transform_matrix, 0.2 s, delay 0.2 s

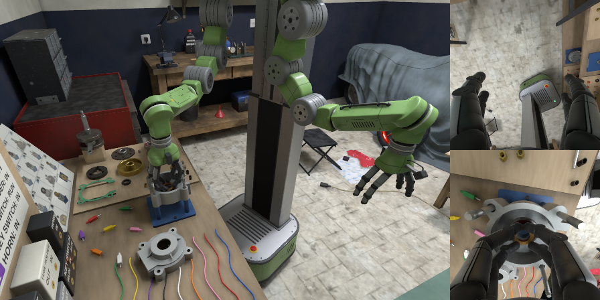R 541 59 107, -1 0 -100, -98 18 1, 1, tips 19 -11 146, 18 6 147, -18 12 146, -18 -18 148. L 114 573 127, 0 0 -100, 85 -53 0, 126, tips 18 74 147, 18 -74 147, -18 -74 147, -18 74 147. Base. Camera 864 680 645, -58 -62 -52, -73 69 -1
right matrix: -0.178 -0.984 -0.006 0.541 -0.984 0.178 0.001 0.059 0.000 0.006 -1.000 0.107; gripper: 0.001; thumb: 0.019 -0.011 0.146; index: 0.018 0.006 0.147; middle: -0.018 0.012 0.146; ring: -0.018 -0.018 0.148
left matrix: 0.525 0.851 0.002 0.114 0.851 -0.525 0.003 0.573 0.004 0.000 -1.000 0.127; gripper: 0.126; thumb: 0.018 0.074 0.147; index: 0.018 -0.074 0.147; middle: -0.018 -0.074 0.147; ring: -0.018 0.074 0.147
base: 0.000 0.000 0.000

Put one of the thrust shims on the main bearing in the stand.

right matrix: -0.178 -0.984 -0.006 0.542 -0.984 0.178 0.001 0.059 0.000 0.006 -1.000 0.099; thumb: 0.018 -0.009 0.145; index: 0.018 -0.001 0.144; middle: -0.018 0.007 0.144; ring: -0.018 -0.007 0.145
left matrix: 0.525 0.851 0.003 0.114 0.851 -0.525 0.003 0.573 0.004 0.001 -1.000 0.127
